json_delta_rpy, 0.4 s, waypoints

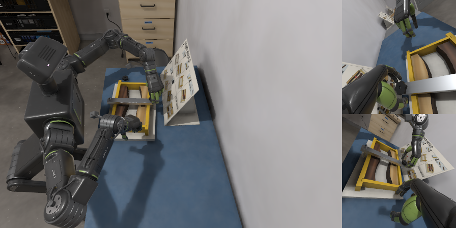R 320 -180 126, 0 0 -100, 65 76 0, 49, tips 15 15 125, 24 79 125, 7 79 125, -10 40 66, -21 39 59. L 461 30 109, 0 1 -100, -16 99 1, 48, tips 15 -15 124, 23 -78 125, 6 -78 125, -10 -40 66, -21 -39 60. Base. Camera 334 -766 946, 18 61 -77, 97 -24 4

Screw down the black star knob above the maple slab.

{"right": {"position": {"x": -0.3, "y": -0.1, "z": -0.5}, "thumb": {"thumb_x": 0.1, "thumb_y": 0.1, "thumb_z": 0.0}, "index": {"index_x": -0.2, "index_y": 0.4, "index_z": -0.2}, "middle": {"middle_x": 0.0, "middle_y": -0.1, "middle_z": 0.0}, "little": {"little_x": 0.2, "little_y": 0.0, "little_z": 0.1}}, "left": {"position": {"x": -0.2, "y": -0.3, "z": 0.0}, "rotation": {"roll": -0.2, "pitch": 0.2, "yaw": 39.4}, "thumb": {"thumb_x": 0.2, "thumb_y": -0.1, "thumb_z": 0.0}, "index": {"index_x": 0.3, "index_y": -0.4, "index_z": -0.2}, "middle": {"middle_x": 0.0, "middle_y": -0.5, "middle_z": 0.0}, "ring": {"ring_x": 0.0, "ring_y": 0.1, "ring_z": 0.0}, "little": {"little_x": 0.1, "little_y": -0.1, "little_z": 0.0}}}
